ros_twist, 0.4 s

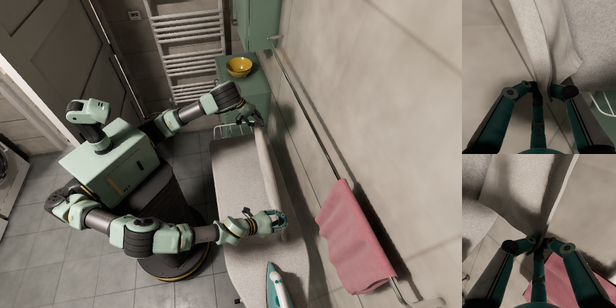R 678 226 1111, 47 73 -49, 36 35 86, 0, tips 0 -6 148, 0 9 146, -9 4 148. L 341 614 1112, 66 19 -73, -54 -55 -64, 0, tips 0 8 147, 4 -7 147, -6 -6 148. Camera 746 -144 2005, -38 47 -80, 81 58 -4

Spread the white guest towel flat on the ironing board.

right_twist: {linear: {x: -0.049, y: -0.053, z: -0.082}, angular: {x: -0.08, y: 0.06, z: 0.00}}
right_gripper: {position: 0.039}
right_thumb: {thumb_x: 0.000, thumb_y: 0.000, thumb_z: 0.000}
right_index: {index_x: 0.000, index_y: 0.000, index_z: 0.000}
right_middle: {middle_x: 0.000, middle_y: 0.000, middle_z: 0.000}
left_twist: {linear: {x: -0.054, y: -0.053, z: -0.082}, angular: {x: -0.03, y: -0.03, z: -0.01}}
left_gripper: {position: 0.040}
left_thumb: {thumb_x: 0.000, thumb_y: 0.000, thumb_z: 0.000}
left_index: {index_x: 0.000, index_y: 0.000, index_z: 0.000}
left_middle: {middle_x: 0.000, middle_y: 0.000, middle_z: 0.000}
